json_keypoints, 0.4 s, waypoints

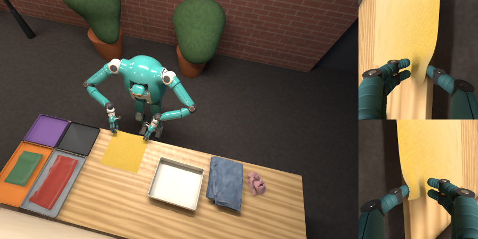R 456 -144 828, 63 35 -70, 74 0 67, 32, tips 0 -25 145, 12 24 146, -12 24 146. L 455 143 827, 63 -34 -70, -74 -1 -67, 27, tips 0 22 145, 12 -22 146, -12 -21 146. Base. Camera 1102 514 2483, -48 -6 -87, -23 97 5
{"right": {"points": [380.3, -185.1, 911.4, 436.2, -143.5, 810.3, 474.8, -143.6, 844.8], "thumb": [0.0, -24.6, 144.7], "index": [11.5, 24.2, 146.3], "middle": [-11.5, 24.4, 146.2]}, "left": {"points": [379.1, 183.5, 911.0, 437.3, 142.6, 811.7, 472.0, 142.8, 842.7], "thumb": [0.0, 21.8, 144.5], "index": [11.5, -22.3, 146.0], "middle": [-11.5, -21.4, 146.2]}, "base": [0.0, 0.0, 0.000]}

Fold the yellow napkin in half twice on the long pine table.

{"right": {"points": [386.6, -184.9, 913.7, 446.2, -142.7, 816.0, 478.0, -142.4, 845.0], "thumb": [0.0, -19.1, 143.9], "index": [11.5, 18.5, 145.4], "middle": [-11.5, 18.6, 145.3]}, "left": {"points": [385.9, 183.3, 913.2, 445.8, 142.5, 815.0, 478.6, 142.8, 845.0], "thumb": [0.0, 22.0, 145.7], "index": [11.5, -20.9, 146.8], "middle": [-11.5, -21.3, 147.1]}, "base": [0.5, 0.1, 0.000]}
